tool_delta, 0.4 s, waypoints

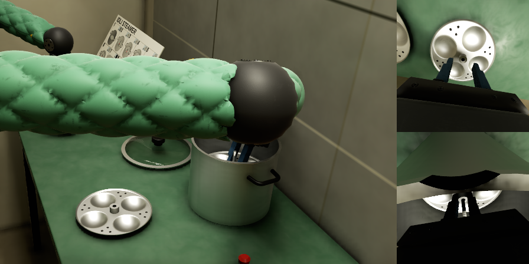R 135 596 983, -29 92 -25, 66 0 -75, 21. L -388 639 1353, 0 100 0, 48 0 -88, 46. Base. Camera 1485, 3 46 89, 100 -7 0

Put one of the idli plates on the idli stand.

R509500521500500500479 B500500500
